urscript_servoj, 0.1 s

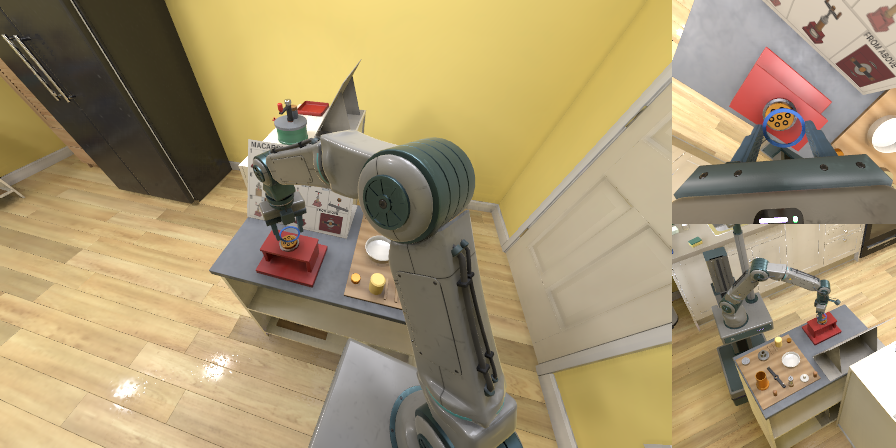R joints -48 32 18 87 -10 63 18, 338 479 956, 0 -1 -100, 76 -64 0, 60. Torso joints 455. Camera -4 182 1465, 62 26 -74, 39 -92 0
servoj([-0.8333, 0.5583, 0.3062, 1.5204, -0.1806, 1.0963, 0.3087])
rq_move(116)
set_torso([0.455])

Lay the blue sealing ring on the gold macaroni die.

servoj([-0.8483, 0.5915, 0.3026, 1.5156, -0.1895, 1.0633, 0.3245])
rq_move(140)
